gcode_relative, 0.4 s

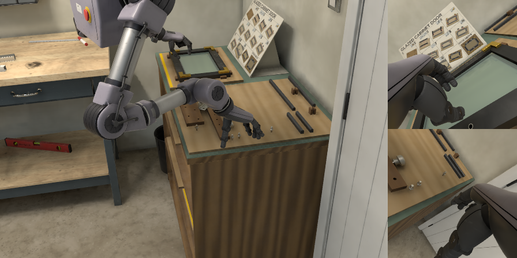R 257 -318 93, -1 -10 -100, 100 5 -2, 96, tips 15 -12 123, 26 105 124, 5 106 125, -16 106 122, -40 102 103. L 499 481 82, 33 -12 -94, -88 32 -35, 40, tips 15 -20 124, 23 -75 126, 5 -75 126, -11 -40 66, -27 -38 59. Base. Camera -449 -1301 843, 42 75 -51, 86 -50 -4

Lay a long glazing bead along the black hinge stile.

T2 G91 G1 X0.5 Y-0.2 Z17.4
